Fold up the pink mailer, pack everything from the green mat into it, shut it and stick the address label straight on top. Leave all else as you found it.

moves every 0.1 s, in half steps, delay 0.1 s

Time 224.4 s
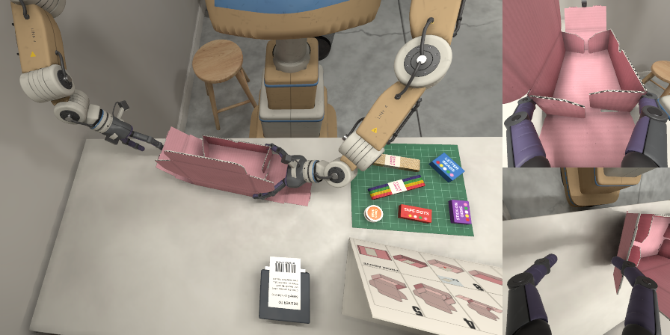C568 R399674332539592491589460479083t500447646i500547647e374581386 L484683309413545521524500597126t500580641i500422642e572615337

Rt500508500i500488500
R504496502498500499500t500508500i500489500
Rt500508500i500495500
Rt500511500i500496500
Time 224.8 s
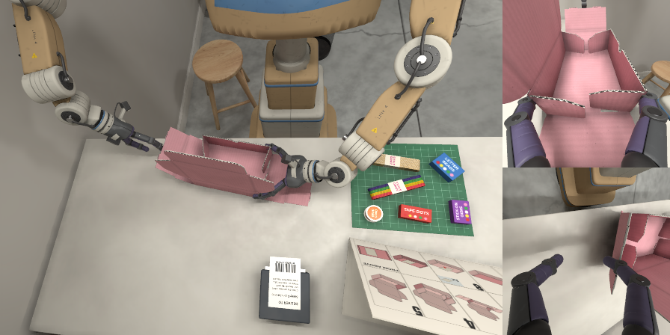C568 R400674331542590490588457480059t500457646i500533647e374582386 L484683309413545521524500597126t500580641i500422642e571615337

R501498503t500508500i500499499
Rt500507499i500485497
R504496500t500504500i500499500
R512496498t500509498i500489497e502494490
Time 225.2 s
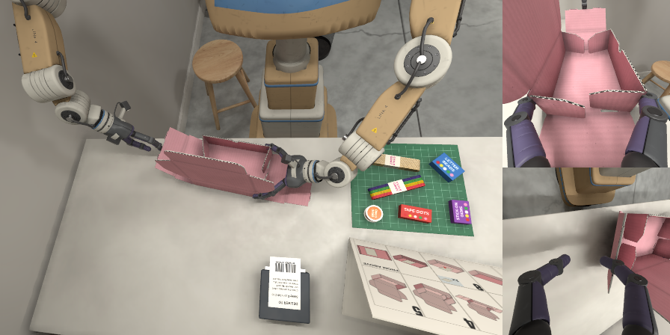C568 R400674331542590490588457480043t500467646i500527646e374582386 L484683309413545521524500597126t500580641i500422642e571615337

R524492495t500502500i500506501
R533490495
R536484492t500497501i500508502
R538482493i500507502
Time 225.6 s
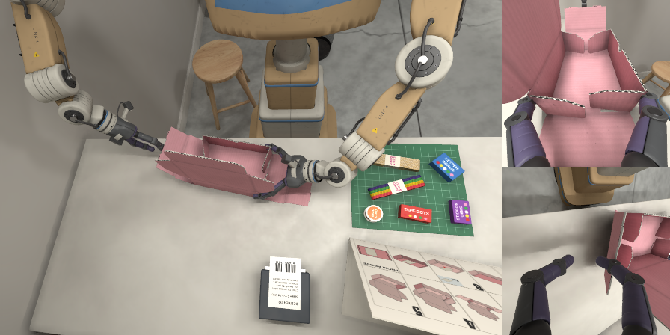C568 R404673330542590490588457480035t500472645i500524645e374581386 L484683309413545521524500597126t500580641i500422642e572615337

R538480493i500505501
R536478492
R536478492i500502500
R537480494
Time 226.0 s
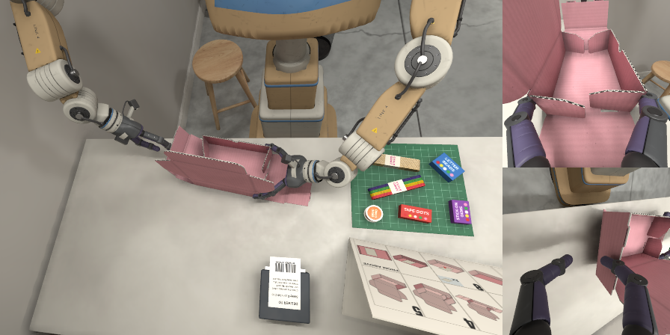C568 R410669329542590490588457480043t500471646i500531647e374580384 L484683309413545521524500597126t500580641i500422642e572615337

R537482494
R538484493i500499500
R541486492
R541488492
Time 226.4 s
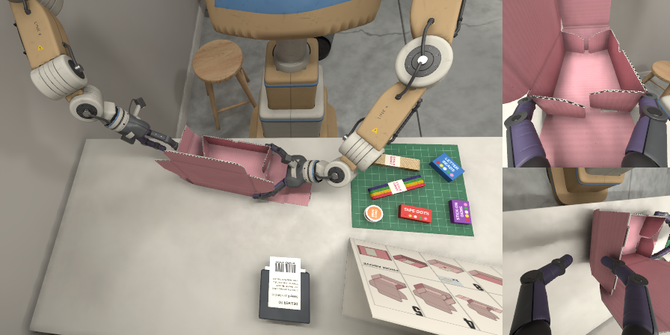C568 R418666327542590490588457480044t500471646i500531647e375579382 L484683309413545521524500597126t500580641i500422642e572615337

R540490493
R540492493
R537494494
R532496497i500501500
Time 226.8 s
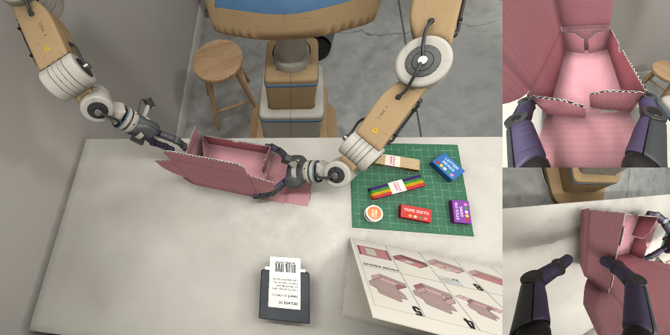C568 R425665325542590490588457480041t500471646i500528647e377579379 L484683309413545521524500597126t500580641i500422642e572615337

R522496499
R511498500
Ri500503501
Ri500504501
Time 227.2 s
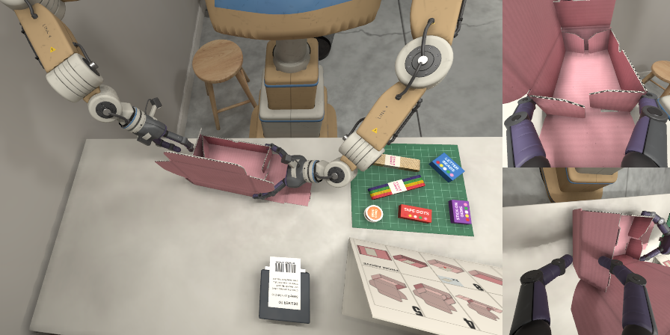C568 R430664324542590490588457480039t500471646i500527646e378579377 L484683309413545521524500597126t500580641i500422642e572615337

Ri500505501
L503496503500500500500
Ri500505501
Ri500505501 L501498503
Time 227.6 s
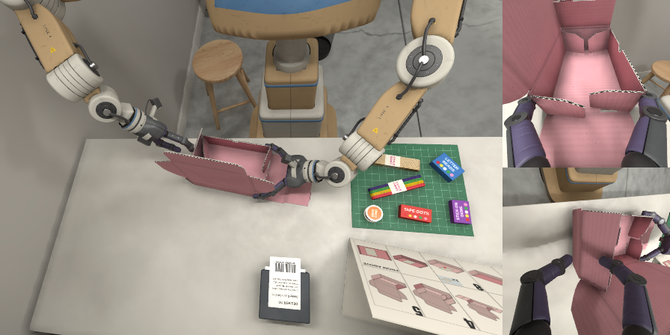C568 R430665324542590490588457480041t500471646i500528646e378579377 L484683309414546521524500597126t500580641i500422642e572615337

hold
L503496503
hold
Ri500505501
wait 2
L500500504t500487505i500519507
L499506506t500499500i500500501
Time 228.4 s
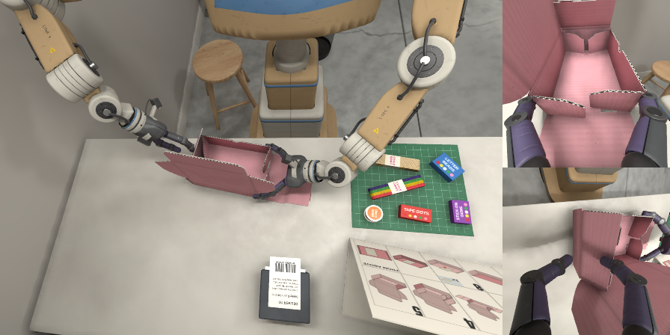C568 R430664324542590490588457480042t500471646i500529647e378579377 L484683309414546521524500597126t500580641i500422642e573615337

L499508508t500502499i500498500
Ri500503500 Lt500504497i500498500
Lt500508495i500492496
Ri500501500 Lt500498502i500499500
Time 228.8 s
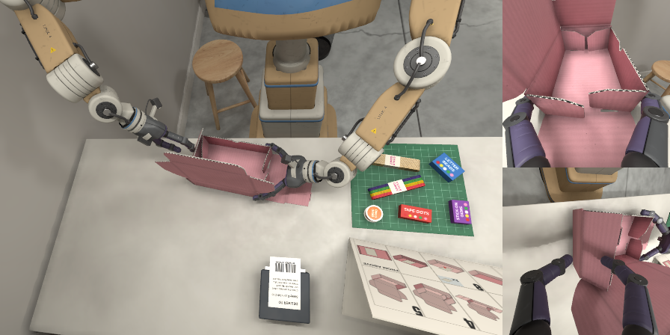C568 R430664324542590490588457480044t500471646i500531647e378579377 L484685310413546521524500597126t500584639i500416640e571616337

Lt500489507i500511505
Lt500479511i500528511
Ri500499500 L501496503t500473510i500543512
Lt500476508i500537510
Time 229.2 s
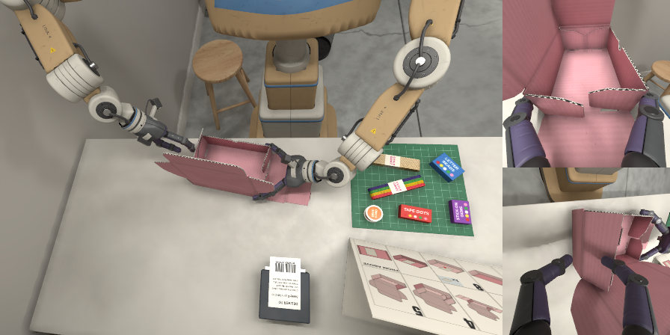C568 R430664324542590490588457480044t500471646i500531647e378579377 L484685310414545521524500597126t500581642i500417641e571616337

Ri500499500 Lt500480507i500531509
Lt500482506i500528508
Ri500499500 Lt500483506i500526508
Lt500485506i500524508
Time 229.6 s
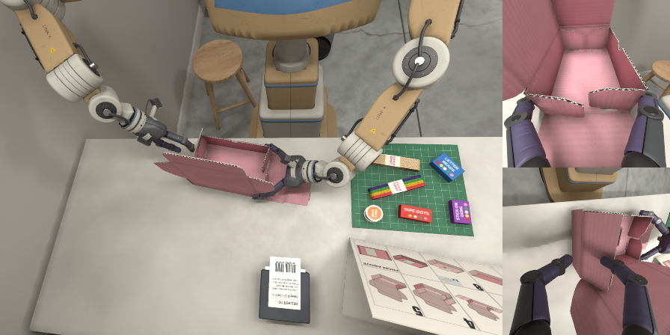C568 R430664324542590490588457480043t500471646i500530647e378579377 L483685310414545521524500597126t500580642i500419641e571616338

Lt500486506i500522508
R505496502 Lt500493503i500511505
R508498501 Lt500499500i500500501
R513500501 Lt500501499i500499499
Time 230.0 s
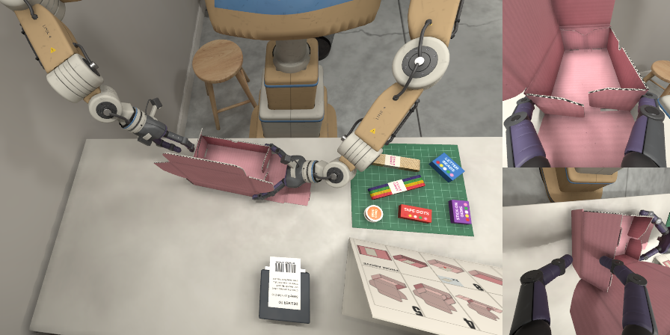C568 R430664324542590490588457480041t500471646i500528647e378579377 L483685310414545521524500597126t500582641i500418641e571616338

R520504500
R522506499
R523510497501500503500i500502500
R520512498502500505500 Lt500498501i500502501
